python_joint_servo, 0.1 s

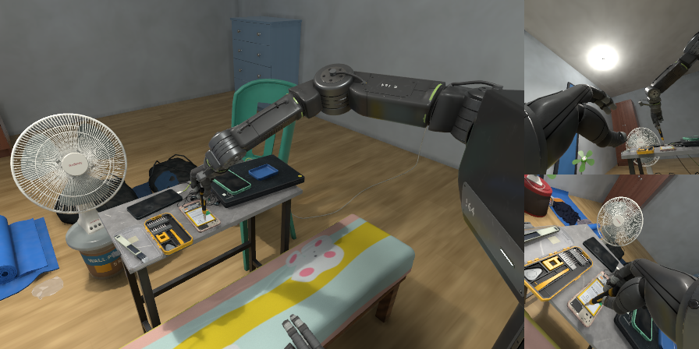R joints 94 35 -119 70 59 -58 89, 672 -298 107, 3 -3 -100, 82 -58 4, 5, tips 12 30 104, 20 48 105, 5 49 105, -8 36 46, -19 35 42. L joints -8 42 -38 109 26 38 25, 399 82 110, 53 -82 -19, -42 -7 -90, 41, tips 12 -13 105, 20 -66 106, 5 -66 105, -8 -34 55, -18 -33 50. Torso joints 551. Camera 416 414 602, 11 -86 -50, -99 -13 0
right.servo_j([1.635, 0.611, -2.077, 1.229, 1.028, -1.005, 1.547])
right.gripper.move(0.005)
right.move_thumb(0.012, 0.030, 0.104)
right.move_index(0.020, 0.048, 0.105)
right.move_middle(0.005, 0.049, 0.105)
right.move_ring(-0.008, 0.036, 0.046)
right.move_little(-0.019, 0.035, 0.042)
left.servo_j([-0.147, 0.729, -0.656, 1.899, 0.455, 0.663, 0.441])
left.gripper.move(0.041)
left.move_thumb(0.012, -0.013, 0.105)
left.move_index(0.020, -0.066, 0.106)
left.move_middle(0.005, -0.066, 0.105)
left.move_ring(-0.008, -0.034, 0.055)
left.move_little(-0.018, -0.033, 0.050)
torso.move(0.551)

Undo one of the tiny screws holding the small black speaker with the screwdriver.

right.servo_j([1.592, 0.444, -2.062, 1.010, 1.135, -1.276, 1.809])
right.gripper.move(0.000)
right.move_thumb(0.014, 0.048, 0.097)
right.move_index(0.018, 0.038, 0.101)
right.move_middle(0.005, 0.041, 0.101)
right.move_ring(-0.008, 0.035, 0.047)
right.move_little(-0.018, 0.035, 0.042)
left.servo_j([-0.147, 0.730, -0.655, 1.900, 0.455, 0.663, 0.441])
left.move_little(-0.018, -0.033, 0.049)
